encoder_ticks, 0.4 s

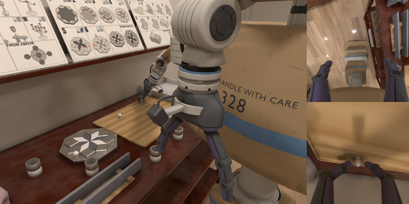R joints 88 143 -134 66 -17 20 5, -173 -782 795, 20 -44 -87, 91 42 0, 32, tips 0 -24 146, 0 24 147. L joints 124 -14 -89 87 -84 32 -77, 283 -32 1032, 0 0 -100, 0 -100 0, 126, tips 0 75 146, 0 -74 147. Torso joints 469. Base. Camera 513 140 1276, -59 -70 -40, -77 64 1
3051,3674,526,2795,1858,2275,2106,32,0,-24,146,0,24,147,3464,1884,1034,3037,1097,2413,1177,126,0,75,146,0,-74,147,469,0,0,2048

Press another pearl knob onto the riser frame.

3061,3669,520,2784,1859,2275,2104,33,0,-24,146,0,25,147,3464,1884,1034,3036,1097,2413,1176,126,0,75,146,0,-74,147,469,0,0,2048
